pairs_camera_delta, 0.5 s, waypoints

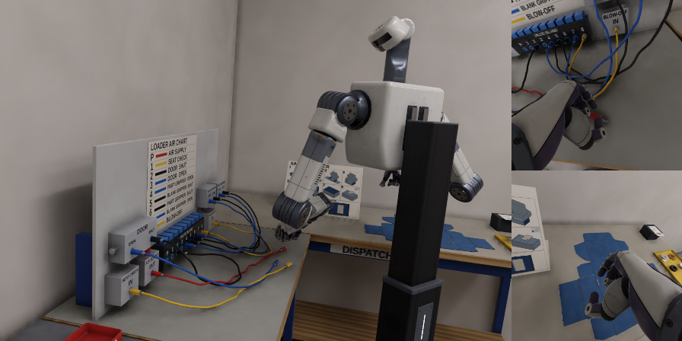R 619 79 1936, -29 86 42, 77 -5 64, 19, tips 17 23 106, 17 70 107, 6 44 75, -10 40 66, -21 39 59. L 121 284 1638, -12 86 49, 98 4 19, 8, tips 18 -31 106, 18 -63 108, 7 -43 74, -10 -40 66, -21 -39 60. Base. Camera 574, 7 -98 -16

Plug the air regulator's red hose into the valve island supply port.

R: position x=+0 y=+0 z=+0 rotation rx=+0.0 ry=+0.0 rz=-0.1 grip=+1 thumb thumb_x=+0 thumb_y=+0 thumb_z=+0 middle middle_x=+0 middle_y=+0 middle_z=-1 ring ring_x=+0 ring_y=+0 ring_z=+0 little little_x=+0 little_y=+0 little_z=+0 | L: position x=-7 y=+11 z=-22 rotation rx=-2.2 ry=+36.5 rz=+5.7 grip=+1 thumb thumb_x=+0 thumb_y=+0 thumb_z=+0 index index_x=+0 index_y=+0 index_z=+0 ring ring_x=+0 ring_y=+0 ring_z=+0 little little_x=+0 little_y=+0 little_z=+0 | base forward=+0 left=+0 turn_left=+0.0
